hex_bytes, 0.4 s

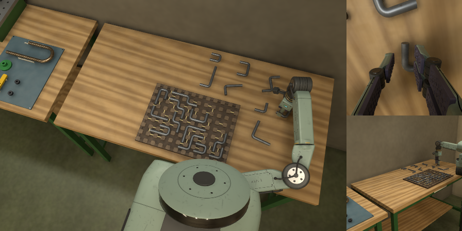R 478 1281 566, 0 100 -1, 59 0 80, 30. Base. Camera 1332, -3 92 39, 100 3 0

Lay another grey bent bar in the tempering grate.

80980C8AA800800800BF6800800800
